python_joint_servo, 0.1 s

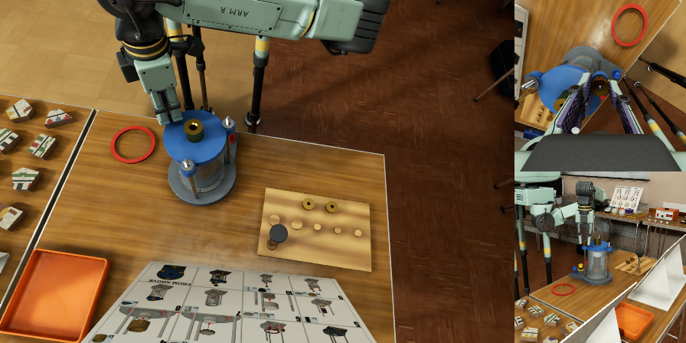R joints -61 103 60 129 61 104 167, 543 -34 985, 0 0 -100, -88 -48 0, 27. Torso joints 612. Base. Camera 883 134 1457, -43 4 -90, -8 99 8
arm.servo_j([-1.071, 1.792, 1.051, 2.245, 1.065, 1.814, 2.921])
arm.gripper.move(0.027)
torso.move(0.612)
base.move(0.000, 0.000, 0.000)

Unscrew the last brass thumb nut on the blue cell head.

arm.gripper.move(0.018)
